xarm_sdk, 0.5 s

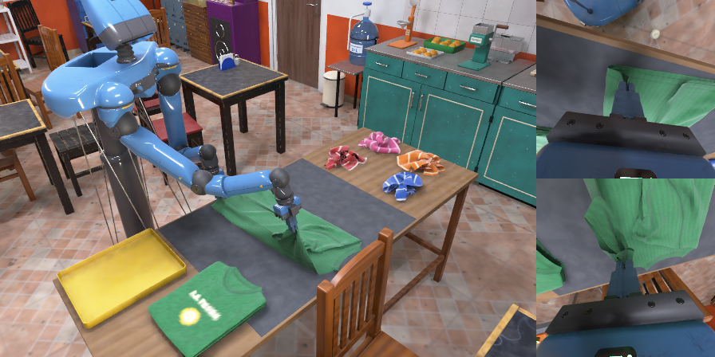R 736 -282 966, 22 -3 -97, 64 76 12, 4. L 337 7 860, 15 -11 -98, 57 82 -1, 3. Base. Camera 911 -1441 1981, -18 81 -56, 98 20 -3
right.set_servo_cartesian([735.8, -281.8, 965.7, 172.8, 10.7, 138.8])
right.set_gripper_position(34)
left.set_servo_cartesian([337.0, 7.1, 860.4, -179.7, 10.7, 145.6])
left.set_gripper_position(23)
base.move(0.0, 0.0, 0.0)

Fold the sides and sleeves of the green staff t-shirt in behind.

right.set_servo_cartesian([762.5, -237.1, 957.5, 168.3, 10.7, 124.3])
right.set_gripper_position(49)
left.set_servo_cartesian([345.9, 18.8, 853.2, -179.8, 8.9, 145.5])
left.set_gripper_position(0)
base.move(0.0, -0.1, 0.0)
